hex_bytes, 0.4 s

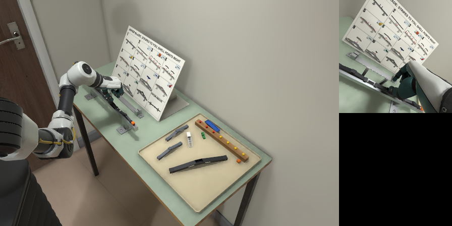R -241 800 963, 8 100 5, 80 -10 59, 7, tips 16 30 125, 16 61 126, 6 43 74, -10 40 66, -21 39 59. Base. Camera 916, 0 68 73, 100 0 0

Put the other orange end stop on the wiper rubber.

4E09E07DC85A80B7AEEED7F48107F9800800800800800800800800800800800800800800800
